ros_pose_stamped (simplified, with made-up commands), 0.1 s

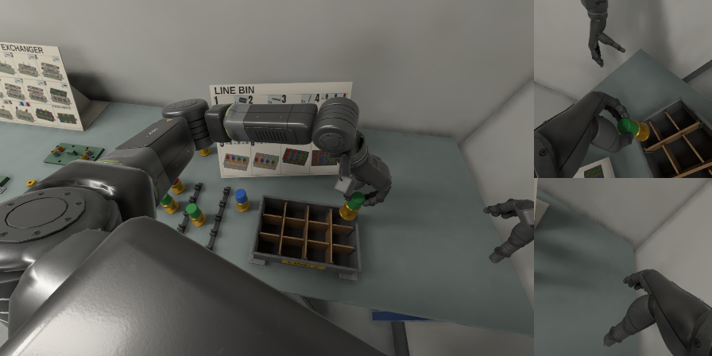R 427 -330 1025, 0 0 -100, 100 1 0, 96, tips 15 -12 123, 21 106 124, 4 106 125, -13 107 122, -28 104 102. L 369 -46 1031, 0 1 -100, -33 94 1, 24, tips 15 -27 124, 24 -65 125, 6 -67 126, -10 -43 56, -22 -42 51. Base. Head 28 56. Camera 55 30 1474, 49 26 -83, 47 -88 0
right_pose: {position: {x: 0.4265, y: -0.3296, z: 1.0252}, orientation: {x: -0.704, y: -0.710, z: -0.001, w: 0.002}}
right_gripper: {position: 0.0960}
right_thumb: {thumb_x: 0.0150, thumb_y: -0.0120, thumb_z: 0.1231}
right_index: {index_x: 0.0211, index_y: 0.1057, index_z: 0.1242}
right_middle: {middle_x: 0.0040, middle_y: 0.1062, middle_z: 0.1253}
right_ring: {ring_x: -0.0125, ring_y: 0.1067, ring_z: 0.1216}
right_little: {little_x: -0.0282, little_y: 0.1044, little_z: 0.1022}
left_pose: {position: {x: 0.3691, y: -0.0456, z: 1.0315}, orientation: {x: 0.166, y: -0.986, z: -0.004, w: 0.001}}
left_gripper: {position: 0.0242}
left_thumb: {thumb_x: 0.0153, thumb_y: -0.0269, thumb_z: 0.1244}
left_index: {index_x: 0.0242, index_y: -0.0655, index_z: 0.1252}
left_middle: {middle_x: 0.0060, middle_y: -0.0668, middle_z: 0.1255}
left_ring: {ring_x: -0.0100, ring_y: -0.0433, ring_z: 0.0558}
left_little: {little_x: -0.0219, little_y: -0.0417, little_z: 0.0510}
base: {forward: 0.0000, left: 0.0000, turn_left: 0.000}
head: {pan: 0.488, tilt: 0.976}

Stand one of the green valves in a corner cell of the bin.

right_pose: {position: {x: 0.4265, y: -0.3292, z: 1.0253}, orientation: {x: -0.704, y: -0.710, z: -0.001, w: 0.002}}
left_pose: {position: {x: 0.3695, y: -0.0455, z: 1.0223}, orientation: {x: 0.161, y: -0.987, z: -0.001, w: 0.001}}
left_gripper: {position: 0.0096}
left_thumb: {thumb_x: 0.0170, thumb_y: -0.0470, thumb_z: 0.1184}
left_index: {index_x: 0.0225, index_y: -0.0557, index_z: 0.1222}
left_middle: {middle_x: 0.0058, middle_y: -0.0569, middle_z: 0.1216}
left_ring: {ring_x: -0.0099, ring_y: -0.0428, ring_z: 0.0558}
left_little: {little_x: -0.0214, little_y: -0.0410, little_z: 0.0512}
base: {forward: -0.0001, left: -0.0001, turn_left: 0.000}
